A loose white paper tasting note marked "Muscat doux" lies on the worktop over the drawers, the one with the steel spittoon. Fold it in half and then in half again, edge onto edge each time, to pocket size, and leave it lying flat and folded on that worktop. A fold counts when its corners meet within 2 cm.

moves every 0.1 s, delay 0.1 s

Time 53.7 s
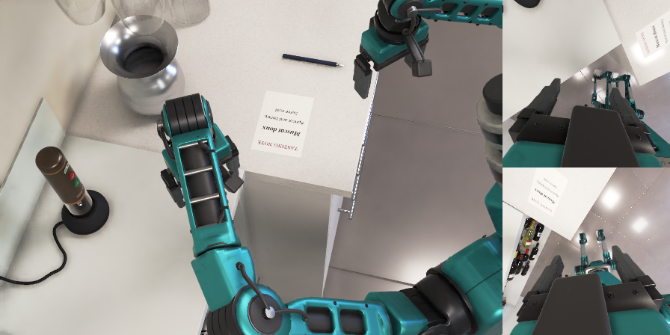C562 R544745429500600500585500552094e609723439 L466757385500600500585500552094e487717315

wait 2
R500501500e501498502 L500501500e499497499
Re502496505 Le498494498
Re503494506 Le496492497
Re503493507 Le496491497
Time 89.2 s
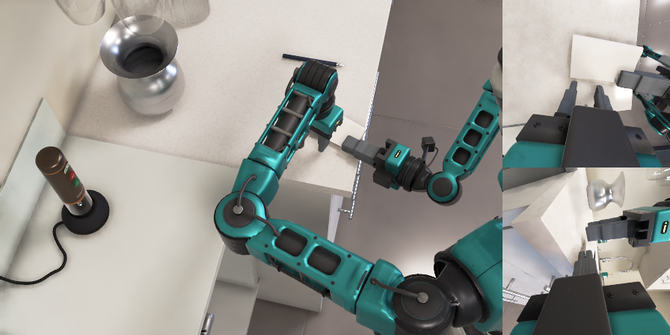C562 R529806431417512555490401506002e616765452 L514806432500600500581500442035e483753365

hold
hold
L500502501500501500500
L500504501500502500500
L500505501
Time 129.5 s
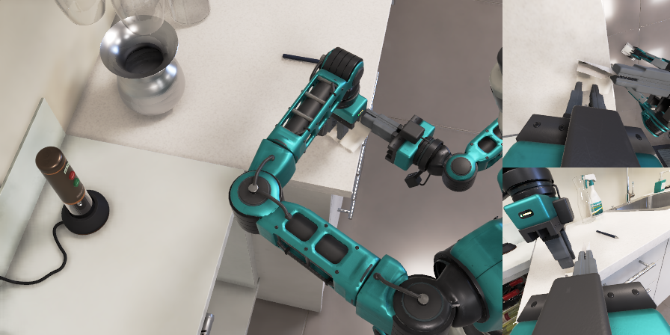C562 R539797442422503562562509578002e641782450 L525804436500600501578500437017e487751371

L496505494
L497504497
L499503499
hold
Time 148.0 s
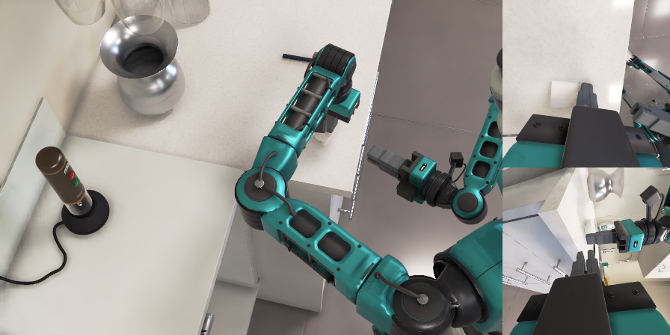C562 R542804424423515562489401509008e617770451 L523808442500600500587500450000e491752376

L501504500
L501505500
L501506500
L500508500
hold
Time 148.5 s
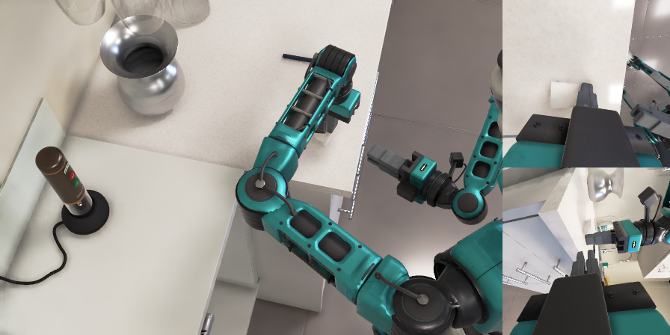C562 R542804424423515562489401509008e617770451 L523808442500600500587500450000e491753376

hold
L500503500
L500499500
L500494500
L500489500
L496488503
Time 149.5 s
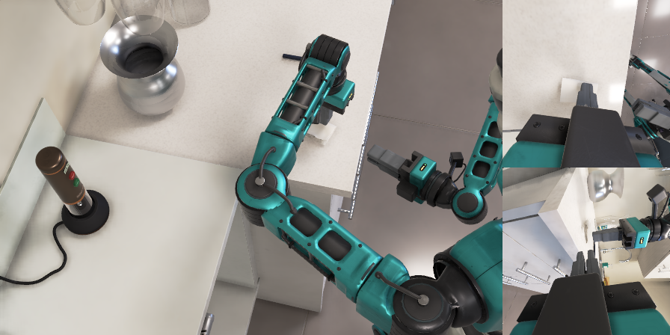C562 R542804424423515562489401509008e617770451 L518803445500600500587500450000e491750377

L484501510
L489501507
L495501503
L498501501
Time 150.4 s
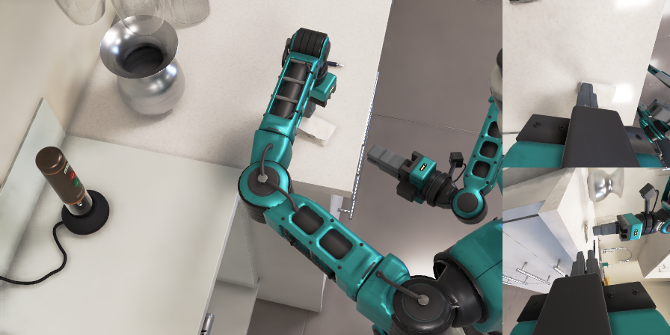C562 R542804424423515562489401509008e617770451 L512804449500600500587500450000e492750378

L499508501
L500507500
L501506499
L500505500
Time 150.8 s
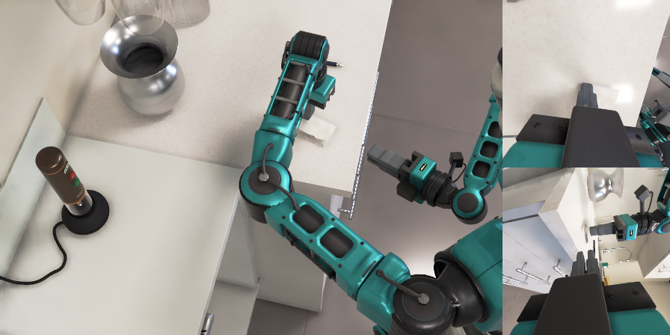C562 R542804424423515562489401509008e617769451 L512807449500600500587500450000e492751378

L500505500
L500506500
L500505500
L500506500
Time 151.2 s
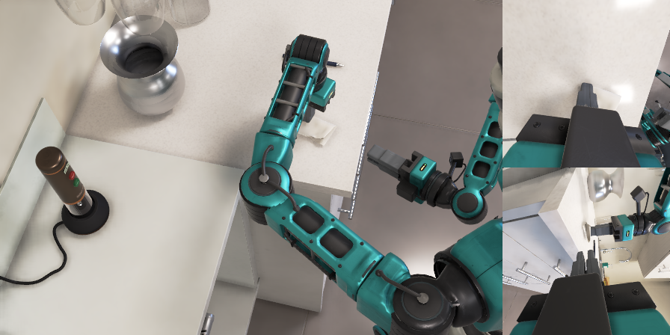C562 R542804424423515562489401509008e617769451 L511808449500600500587500450000e493752378

L500508500
L500510500
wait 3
L500505500
L500499500
L501495500
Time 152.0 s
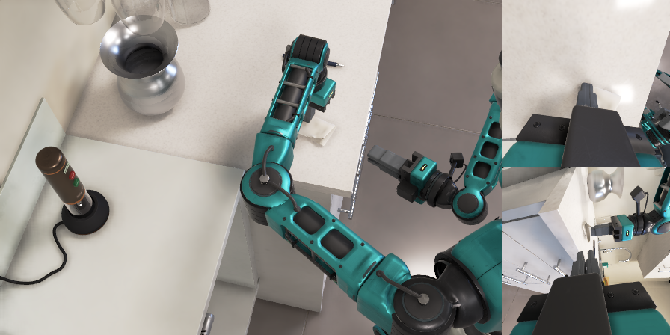C562 R542804424423515562489401509008e617770451 L511808449500600500587500450000e493752378

L502491499
L504490498
L506491497
L507495496
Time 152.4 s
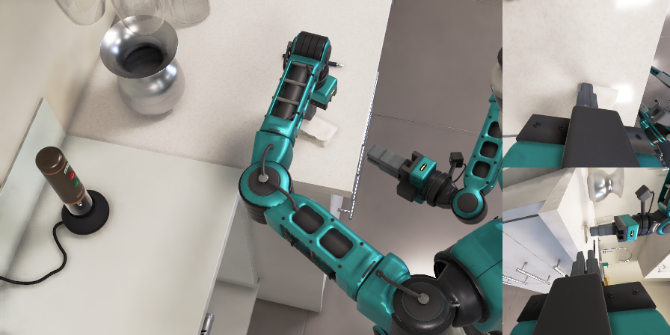C562 R542804424423515562489401509008e617769451 L513805448500600500587500450000e492750378

L507498496
L504501497
L502502499
hold
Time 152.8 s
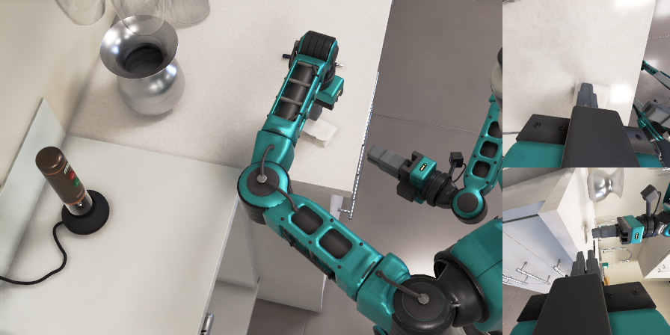C562 R542804424423515562489401509008e617769451 L515804447500600500587500450000e492750377

hold
hold
L502503498
L503506496
L502507497
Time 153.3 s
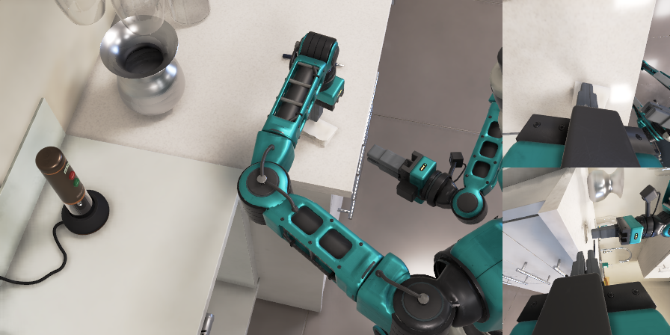C562 R542804424423515562489401509008e617769451 L516806446500600500587500450000e492751377

L501507499
L500507500
L500506500
L500506500
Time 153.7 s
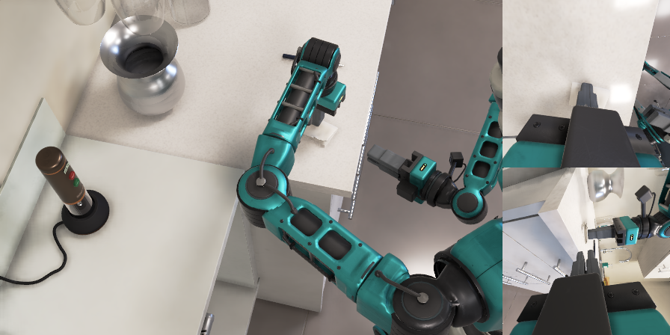C562 R542804424423515562489401509008e617769451 L516808446500600500587500450000e491752377

L500506500
L501508500
L501510500
hold
hold
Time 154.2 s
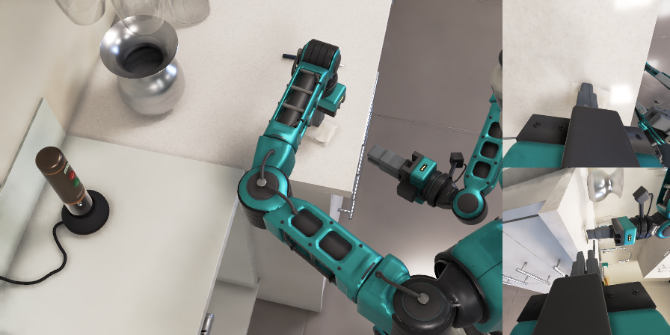C562 R542804424423515562489401509008e617769451 L516808446500600500587500450000e492753377

L500505500
L500500500
L501495500
L502491498
L505490496
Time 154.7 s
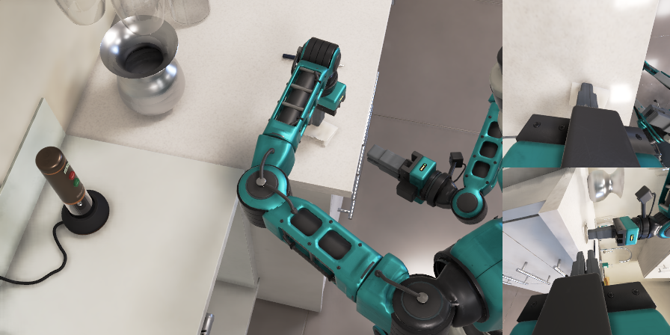C562 R542804424423515562489401509008e617769451 L517806446500600500587500450000e491752377

L507492495e498493499
L507497495
L506501496
hold
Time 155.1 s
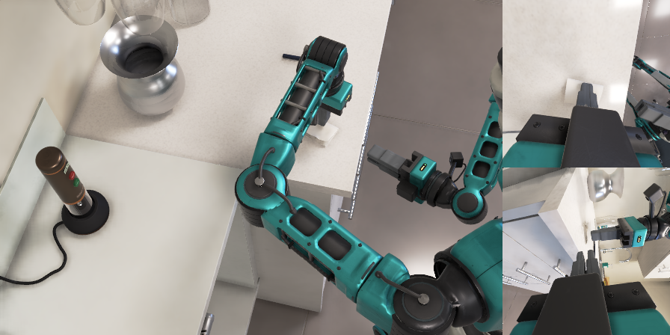C562 R542804424423515562489401509008e617769451 L520805444500600500587500450000e491750376

L501501499
hold
hold
L502503499
L504505497
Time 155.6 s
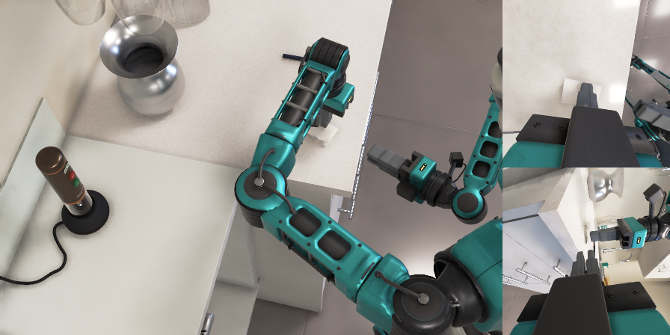C562 R542804424423515562489401509008e617769451 L520805443500600500587500450000e491751376

L503506498
L501506500
L500506501
L500506501
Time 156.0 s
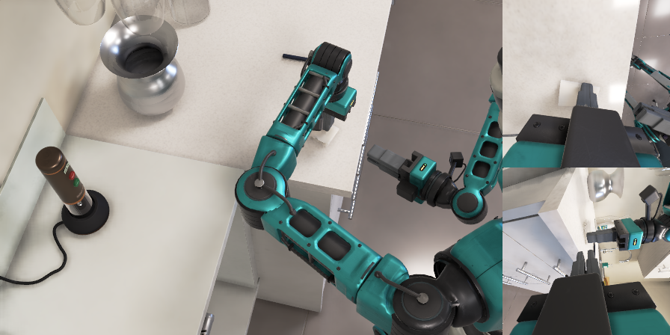C562 R542804424423515562489401509008e617769451 L521808443500600500587500450000e491752376

L500506500
L500506500
L500508500
L500510500
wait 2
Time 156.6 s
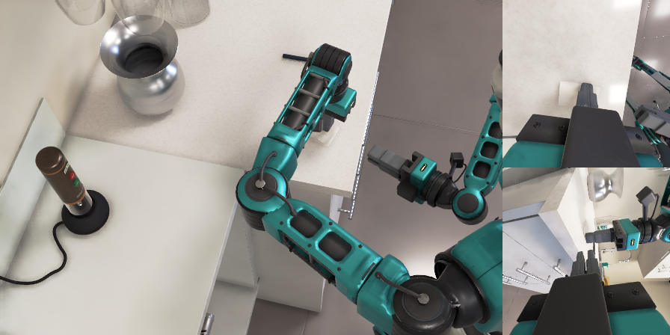C562 R542804424423514562489401509008e617769451 L521808443500600500587500450000e491752376

hold
L501505500
L501500500499500500514
L500494500500500500506
L499489500500500500510
L495487498
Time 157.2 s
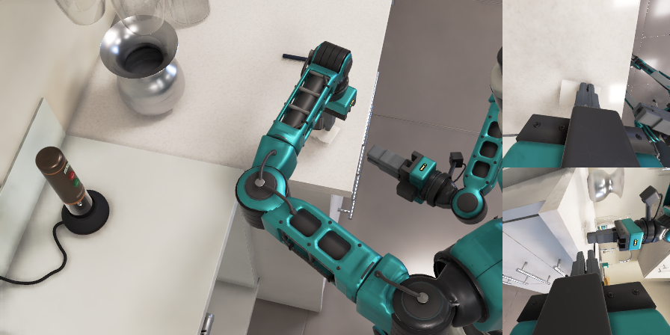C562 R542804424423515562489401509008e617770451 L521806443500600500587500450002e491751376

L490488495
L486492490
L486496488
L489500491
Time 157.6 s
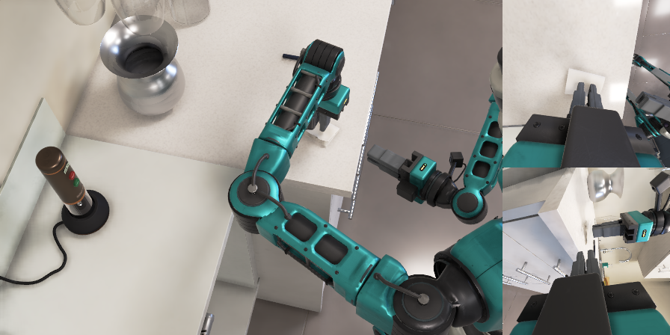C562 R542804424423515562489401509008e617769451 L516802439500600500587500450010e487750372

L493503494
hold
hold
L500501500
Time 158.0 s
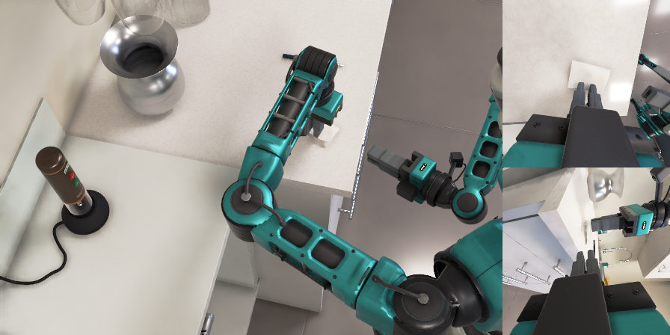C562 R542804424423515562489401509008e617769451 L514803438500600500587500450010e486750370

hold
hold
hold
L500502501
L501505501
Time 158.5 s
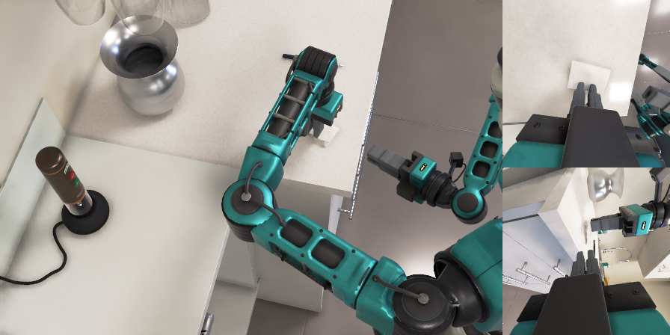C562 R542804424423515562489401509008e617769451 L514803438500600500587500450010e486751370

L501506501
L500506501
L500506500e499499499
L500505500
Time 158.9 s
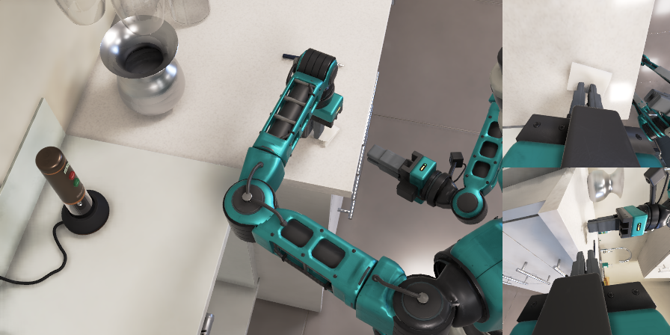C562 R542804424423515562489401509008e617770451 L514806438500600500587500450010e486751370

L500504500
L501505500
L500505500
L500504500
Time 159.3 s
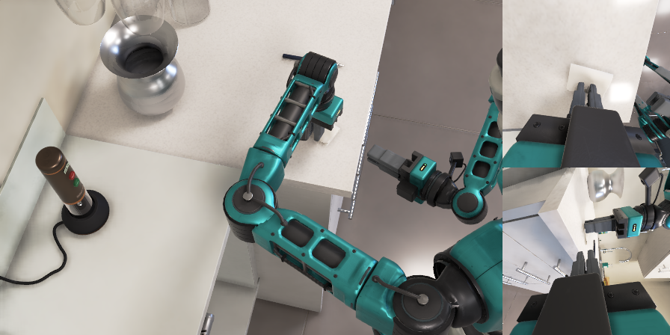C562 R542804424423515562489401509008e617770451 L515808438500600500587500450010e486752370

L500505500
L500505499
L500507499
L500509500
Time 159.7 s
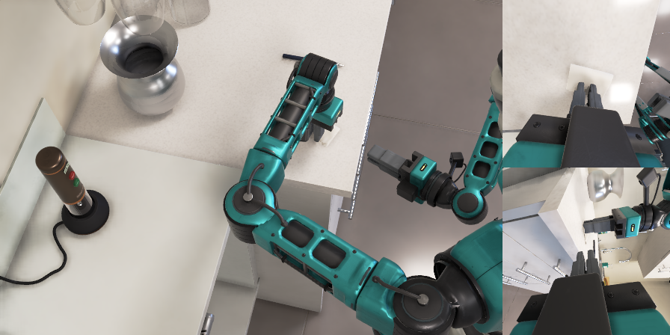C562 R542804424423514562489401509008e617770451 L515808438500600500587500450010e486752370

hold
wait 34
L500504499
L500499499
L500495499500500500500
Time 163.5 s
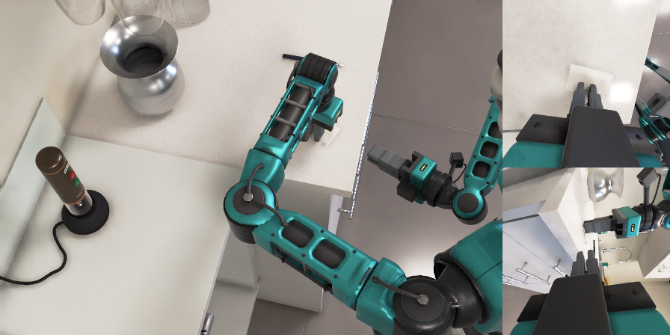C562 R542804424423515562489401509008e617770451 L515808438500600500587500450010e486752370

L500492500
L501489501
L502487503
L504486506
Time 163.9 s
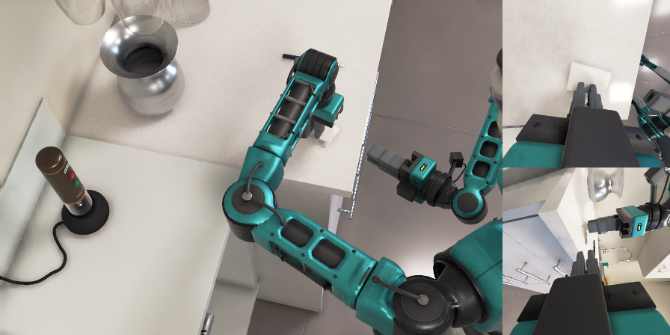C562 R542804424423515562489401509008e617770451 L515804438500600500587500450010e486750371

L506487508
L507490510
L506493509
L504496506
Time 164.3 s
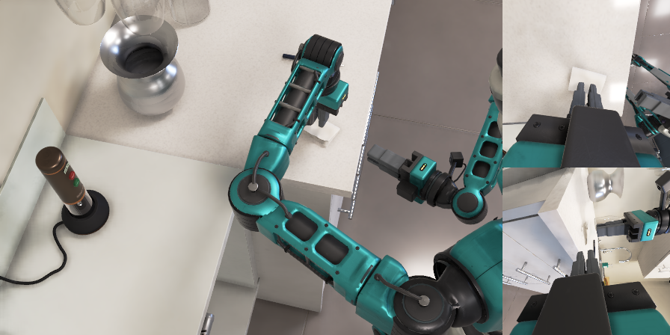C562 R542804424423515562489401509008e617770451 L517799442500600500587500450010e489748374

L502498503
hold
hold
hold
L508505499500505500497
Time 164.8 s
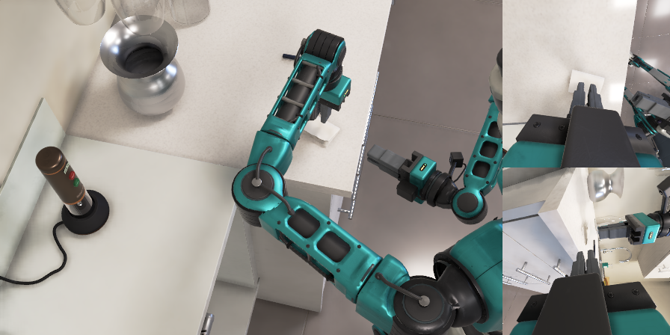C562 R542804424423515562489401509008e617770451 L518798443500600500587500450010e490748375

L516510497500509500490
L518512495500507500500
L514511494
L508510496
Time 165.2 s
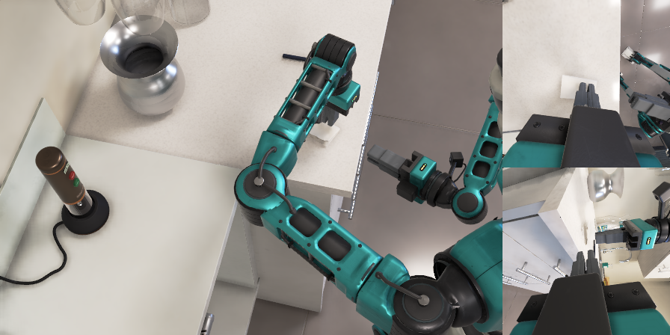C562 R542804424423515562489401509008e617770451 L524802442500600500582500442000e491750376

L503509498
L501509499
L500508500e500500500
L500506500
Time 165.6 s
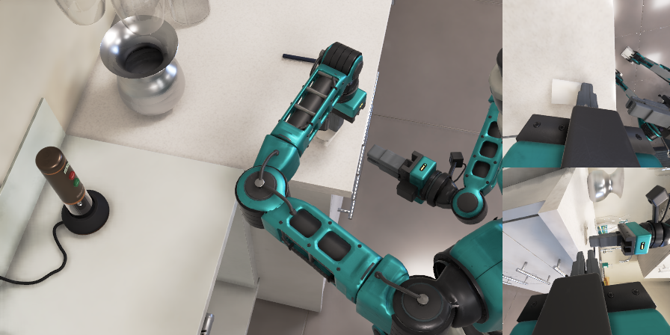C562 R542804424423515562489401509008e617770451 L526807441500600500582500442000e491752376

L501505500
L501506500
L500506500
L500506500
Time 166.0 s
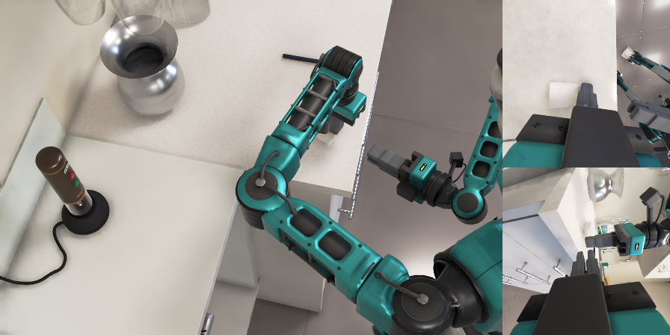C562 R542804424423515562489401509008e617770451 L526808441500600500582500442000e491752376

L500507500
L500509500
L500510500
L500511500
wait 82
L500506499
L500501499
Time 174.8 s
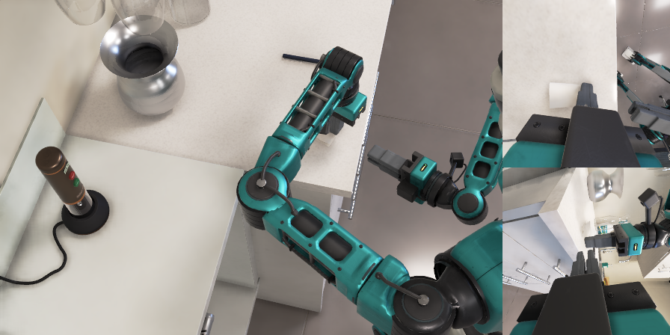C562 R542804424423514562489401509008e617770451 L526808441500600500582501442000e491752376

L500498500
L500494500
L499490500
L498487500
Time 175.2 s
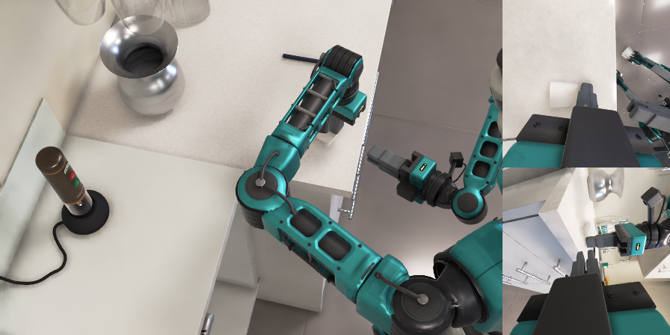C562 R542804424423515562489401509008e617770451 L526806441500600500582500442000e491751376

L495485502
L491486504
L491489505
L493493503
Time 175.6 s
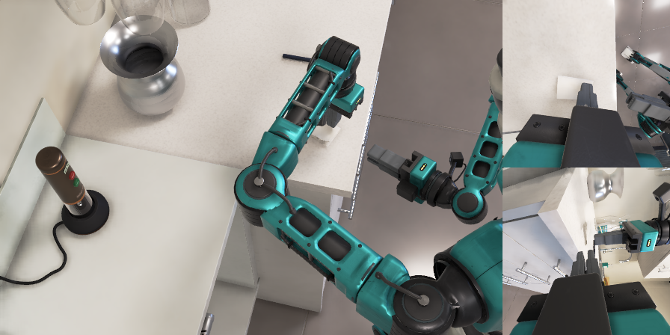C562 R542804424423515562489401509008e617770451 L523800442500600500582500442000e490748376

L496496502
L497498501
L499499501
hold
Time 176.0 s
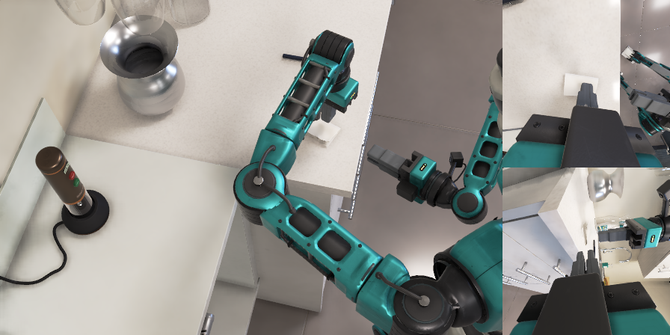C562 R542804424423515562489401509008e617770451 L521799443500600500582500442000e490748376

hold
hold
R503497502500500500511 L493494491500500500514
R506494504500500500521 L486487482500500500524
R507492504 L483484479
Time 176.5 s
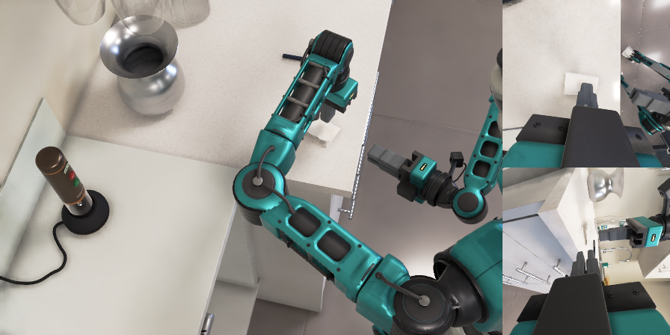C562 R543803425423515562489401509009e619769452 L519796439500600500582500442008e487747372

R508492503500500500531 L484485480500500500527e484491481
R508492504 L485485481
R508492504500500500523 L484485481499500500521
R507492505 L484485481
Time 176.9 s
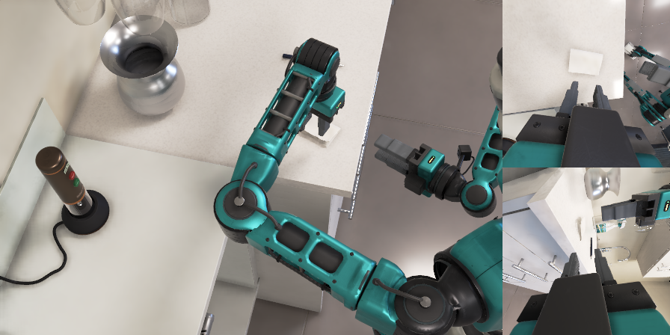C562 R547799427423515562489401509045e622766454 L512789430500600500582500442044e481743363

R507492505500500500516 L484485481500500500515
R508492504 L484484481
R508492504500500500513 L484484482499500500514
R508492505 L484485482499500500500
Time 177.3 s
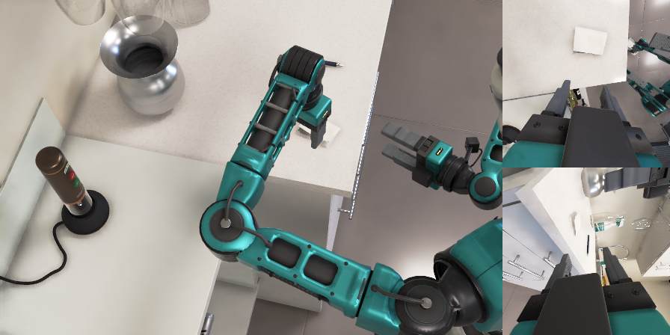C562 R549796429423515561488401509066e626762456 L506783422500600501582500442063e477741355

R508492504500500500513 L484485481500500500514
R508492504 L484485480
R507492504500501500513 L484485481500500500515
R508492504 L485485481
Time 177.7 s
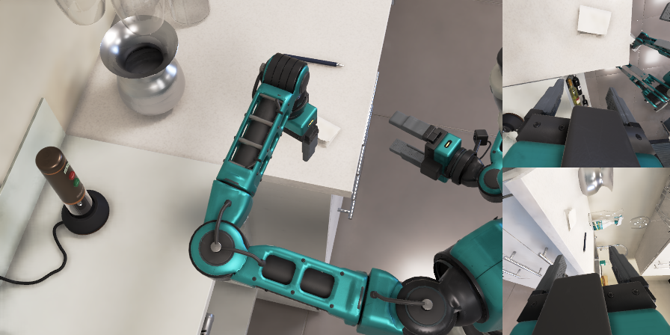C562 R553792431423515562488401509087e630759457 L499776414500600501582500442086e474739345

R508493504 L487486482e496492483
R505496503 L492491489
hold
hold
